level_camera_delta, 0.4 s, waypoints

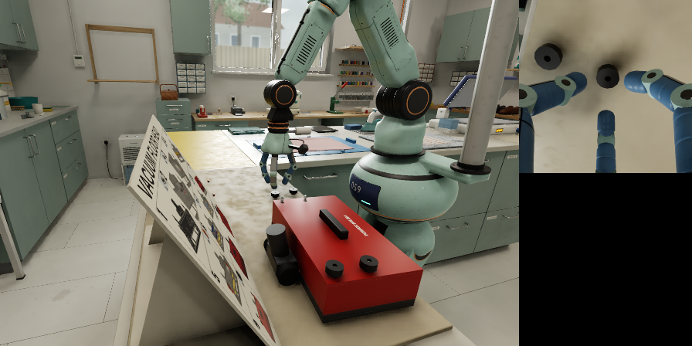R 56 292 769, 0 100 0, -96 0 -29, 40, tips 0 -28 147, 24 14 147, -24 15 147. Base. Camera 353, 1 33 94, 100 -2 0

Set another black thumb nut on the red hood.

R498535496500500500501t500500500i501500500m499500500 B500500500
